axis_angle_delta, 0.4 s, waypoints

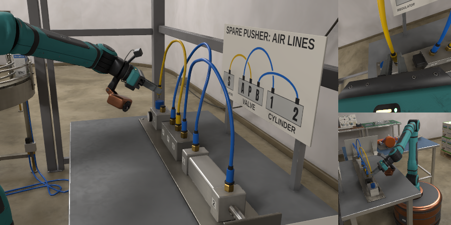R 481 428 158, 84 13 -52, 13 -99 -3, 15. Camera 467 -729 452, 4 95 -31, 100 -5 1

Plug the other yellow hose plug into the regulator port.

position: 1.6 -0.1 -0.4; rotation: -0.17 -0.94 0.29 3.6; gripper: 0.0
